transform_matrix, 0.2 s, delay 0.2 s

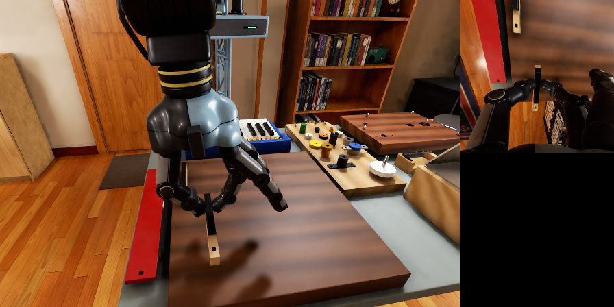R 862 -296 81, 3 9 -100, 25 96 9, 5, tips 0 -15 175, 30 104 171, 0 14 177, -30 105 171. Camera 1136 -387 337, -78 37 -51, 42 91 1
matrix: -0.967 0.253 0.026 0.862 0.254 0.963 0.090 -0.296 -0.002 0.094 -0.996 0.081; gripper: 0.005; thumb: 0.000 -0.015 0.175; index: 0.030 0.104 0.171; middle: 0.000 0.014 0.177; ring: -0.030 0.105 0.171

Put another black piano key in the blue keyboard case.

matrix: -0.967 0.254 0.021 0.769 0.254 0.963 0.093 -0.262 0.004 0.096 -0.995 0.085; gripper: 0.000; thumb: 0.000 -0.004 0.171; index: 0.030 0.094 0.176; middle: 0.000 -0.003 0.170; ring: -0.030 0.096 0.176
